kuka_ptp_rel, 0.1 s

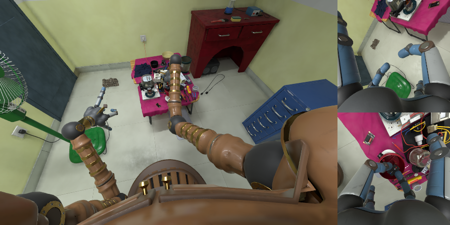R joints -26 42 35 82 -18 -105 59, 823 -167 179, 21 8 -97, 35 -94 0, 17, tips 0 -19 178, 115 0 177, 0 17 177, -115 0 177. L joints 16 -5 5 136 29 -83 64, 620 304 244, 79 -21 -57, -26 -97 0, 40, tips 0 30 163, 144 0 160, 0 -30 163, -144 0 159. Torso joints 5. Camera 104 -13 872, 55 -11 -83, -19 -98 0

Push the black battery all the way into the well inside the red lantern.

R: PTP_REL {A1 -0.04, A2 -0.19, A3 0.06, A4 0.00, A5 0.09, A6 0.17, A7 0.02}
R: GRIP(1.7)
L: GRIP(39.6)
